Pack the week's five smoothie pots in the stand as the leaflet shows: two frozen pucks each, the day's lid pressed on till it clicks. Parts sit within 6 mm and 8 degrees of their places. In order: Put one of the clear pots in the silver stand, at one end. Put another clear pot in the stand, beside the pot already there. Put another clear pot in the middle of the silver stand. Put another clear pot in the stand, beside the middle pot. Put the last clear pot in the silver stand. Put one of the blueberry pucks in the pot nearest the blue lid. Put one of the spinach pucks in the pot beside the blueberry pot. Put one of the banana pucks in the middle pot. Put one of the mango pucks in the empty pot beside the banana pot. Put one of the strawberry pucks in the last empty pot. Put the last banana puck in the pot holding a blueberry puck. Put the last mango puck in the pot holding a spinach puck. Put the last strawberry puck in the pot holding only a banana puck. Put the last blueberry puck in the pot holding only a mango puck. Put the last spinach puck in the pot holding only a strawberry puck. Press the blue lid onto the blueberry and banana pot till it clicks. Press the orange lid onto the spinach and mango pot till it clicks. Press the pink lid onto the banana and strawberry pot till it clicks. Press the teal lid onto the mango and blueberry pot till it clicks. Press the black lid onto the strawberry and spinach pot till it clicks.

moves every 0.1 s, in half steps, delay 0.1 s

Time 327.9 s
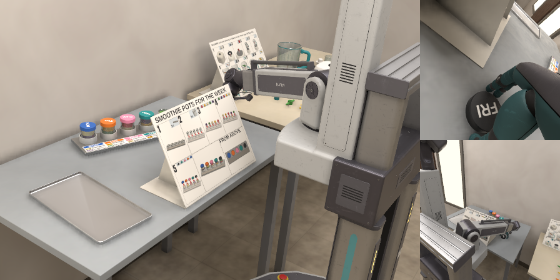C526 R524726730500600500439500421068t515506622i524589623m506589623r492532578l482532571e550669734

Ri500496500m500495500
Rt500503500i500495500m500495500
Rt500503500i500494500m500495500
Ri500495500m500495500
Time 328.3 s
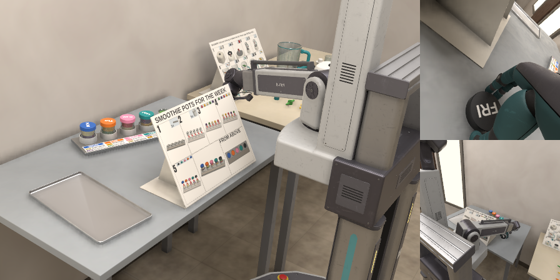C526 R524726730500600500439500421059t515510622i524584623m506583623r492532578l482532571e550669734

Rt500503500i500495500m500495500
Rt500499500i500495500m500498500
Rt500504500i499498500m500498500
Rt500513499i499494500m500494499r500499496l501500497
Rt501522497i499491500m500490498l502499496
Rt501522496i499489500r500499496
